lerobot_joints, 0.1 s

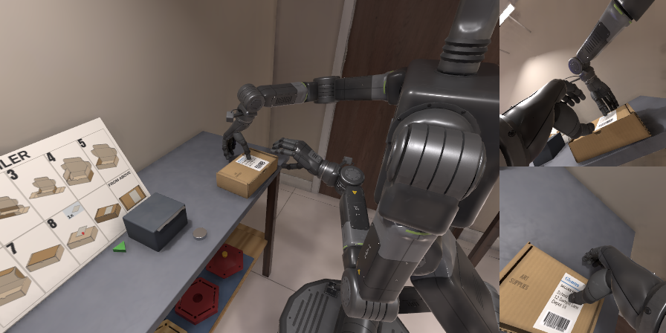R joints 74 25 -77 85 56 -84 62, 530 -88 861, -31 2 -95, 95 -6 -32, 79, tips 16 4 126, 21 98 125, 4 98 125, -12 99 122, -28 99 105. L joints 3 3 -67 112 -91 -64 75, 361 -73 918, 89 -6 -46, -46 0 -89, 54, tips 15 -13 125, 21 -81 126, 4 -82 125, -13 -81 122, -27 -84 110. Torso joints 284. Base. Camera 97 631 1364, 40 -74 -55, -88 -48 1
{"right_j1.pos": 73.9, "right_j2.pos": 25.3, "right_j3.pos": -77.1, "right_j4.pos": 85.4, "right_j5.pos": 56.4, "right_j6.pos": -84.0, "right_j7.pos": 61.8, "right_grip.pos": 82, "right_thumb_x.pos": 15.9, "right_thumb_y.pos": 4.3, "right_thumb_z.pos": 125.9, "right_index_x.pos": 20.9, "right_index_y.pos": 98.0, "right_index_z.pos": 125.2, "right_middle_x.pos": 3.9, "right_middle_y.pos": 98.3, "right_middle_z.pos": 125.4, "right_ring_x.pos": -12.5, "right_ring_y.pos": 98.7, "right_ring_z.pos": 121.9, "right_little_x.pos": -27.8, "right_little_y.pos": 98.6, "right_little_z.pos": 105.1, "left_j1.pos": 2.5, "left_j2.pos": 3.4, "left_j3.pos": -67.5, "left_j4.pos": 112.2, "left_j5.pos": -90.5, "left_j6.pos": -63.8, "left_j7.pos": 75.3, "left_grip.pos": 56, "left_thumb_x.pos": 14.8, "left_thumb_y.pos": -12.9, "left_thumb_z.pos": 124.6, "left_index_x.pos": 20.7, "left_index_y.pos": -81.3, "left_index_z.pos": 125.7, "left_middle_x.pos": 3.6, "left_middle_y.pos": -81.8, "left_middle_z.pos": 125.3, "left_ring_x.pos": -12.6, "left_ring_y.pos": -80.9, "left_ring_z.pos": 121.8, "left_little_x.pos": -27.0, "left_little_y.pos": -83.8, "left_little_z.pos": 109.8, "t1.pos": 284.5, "forward.pos": 0.0, "left.pos": 0.0, "turn_left.pos": 0.0}

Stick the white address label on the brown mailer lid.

{"right_j1.pos": 76.7, "right_j2.pos": 25.5, "right_j3.pos": -75.6, "right_j4.pos": 86.3, "right_j5.pos": 58.5, "right_j6.pos": -87.1, "right_j7.pos": 61.3, "right_grip.pos": 85, "right_thumb_x.pos": 14.9, "right_thumb_y.pos": -0.7, "right_thumb_z.pos": 124.9, "right_index_x.pos": 20.9, "right_index_y.pos": 98.1, "right_index_z.pos": 125.2, "right_middle_x.pos": 3.9, "right_middle_y.pos": 97.9, "right_middle_z.pos": 125.5, "right_ring_x.pos": -12.4, "right_ring_y.pos": 98.4, "right_ring_z.pos": 121.8, "right_little_x.pos": -27.7, "right_little_y.pos": 98.1, "right_little_z.pos": 105.7, "left_j1.pos": 3.9, "left_j2.pos": 4.5, "left_j3.pos": -69.5, "left_j4.pos": 116.2, "left_j5.pos": -87.5, "left_j6.pos": -66.5, "left_j7.pos": 71.6, "left_grip.pos": 89, "left_thumb_x.pos": 14.8, "left_thumb_y.pos": 5.1, "left_thumb_z.pos": 124.6, "left_index_x.pos": 20.7, "left_index_y.pos": -98.3, "left_index_z.pos": 125.8, "left_middle_x.pos": 3.6, "left_middle_y.pos": -98.8, "left_middle_z.pos": 125.3, "left_ring_x.pos": -12.6, "left_ring_y.pos": -97.9, "left_ring_z.pos": 121.8, "left_little_x.pos": -28.0, "left_little_y.pos": -98.8, "left_little_z.pos": 105.8, "t1.pos": 284.6, "forward.pos": 0.0, "left.pos": 0.1, "turn_left.pos": 0.0}
